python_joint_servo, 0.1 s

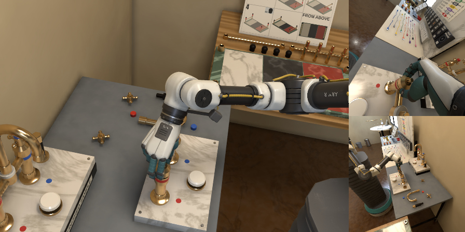R joints 2 48 111 74 -76 -40, 407 -330 161, 0 0 -100, 56 83 0, 34, tips 14 21 124, 24 70 125, 6 70 125, -10 42 57, -22 41 51. Torso joints 449. Base. Camera 513 281 938, -14 -71 -69, -99 12 8
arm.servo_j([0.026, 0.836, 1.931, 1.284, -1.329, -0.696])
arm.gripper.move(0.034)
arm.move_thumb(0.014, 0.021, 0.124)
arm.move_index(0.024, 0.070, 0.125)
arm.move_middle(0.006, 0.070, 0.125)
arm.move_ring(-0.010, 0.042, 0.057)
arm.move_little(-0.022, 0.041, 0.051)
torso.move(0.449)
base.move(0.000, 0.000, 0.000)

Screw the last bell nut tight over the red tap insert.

arm.servo_j([-0.059, 0.852, 2.015, 1.137, -1.205, -0.427])
arm.gripper.move(0.019)
arm.move_thumb(0.016, 0.038, 0.120)
arm.move_index(0.022, 0.062, 0.123)
arm.move_middle(0.006, 0.062, 0.123)
arm.move_ring(-0.011, 0.042, 0.056)
arm.move_little(-0.021, 0.041, 0.051)
